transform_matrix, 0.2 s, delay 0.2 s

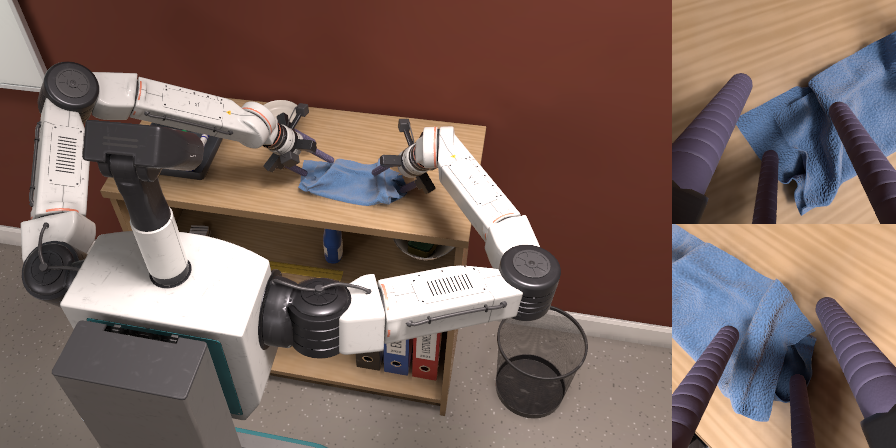R 667 -260 422, 40 47 -79, 92 -26 31, 77. L 684 -60 422, 46 -41 -79, -29 -91 30, 77. Camera -610 -492 1731, 63 19 -75, 23 -97 -6
right matrix: 0.057 0.916 0.397 0.667 0.844 -0.256 0.471 -0.260 0.533 0.308 -0.788 0.422; gripper: 0.077
left matrix: 0.841 -0.286 0.460 0.684 -0.086 -0.909 -0.408 -0.060 0.535 0.304 -0.788 0.422; gripper: 0.077

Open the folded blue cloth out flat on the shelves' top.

right matrix: 0.056 0.916 0.397 0.667 0.844 -0.255 0.471 -0.264 0.533 0.309 -0.788 0.420; gripper: 0.078
left matrix: 0.840 -0.284 0.461 0.684 -0.084 -0.910 -0.407 -0.056 0.535 0.303 -0.788 0.420
